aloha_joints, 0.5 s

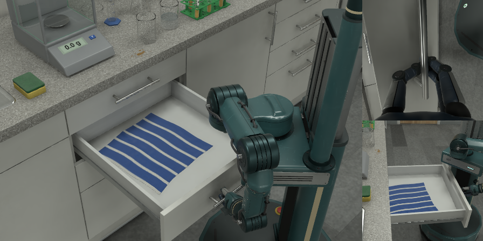R joints -12 -93 77 106 -4 56 -14, 192 96 648, 28 -81 -51, -39 39 -83, 0, tips 0 0 118, 10 1 122, -10 -4 120. Torso joints 555. Camera 307 1174 1853, 2 -77 -64, -100 -2 0
[-0.215, -1.629, 1.346, 1.848, -0.063, 0.982, -0.240, 0.00, 0.000, 0.000, 0.118, 0.010, 0.001, 0.122, -0.010, -0.004, 0.120, 0.555]

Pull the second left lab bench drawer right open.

[-0.213, -1.630, 1.349, 1.849, -0.063, 0.975, -0.242, 0.00, 0.000, 0.016, 0.107, 0.010, -0.017, 0.111, -0.010, -0.017, 0.112, 0.555]
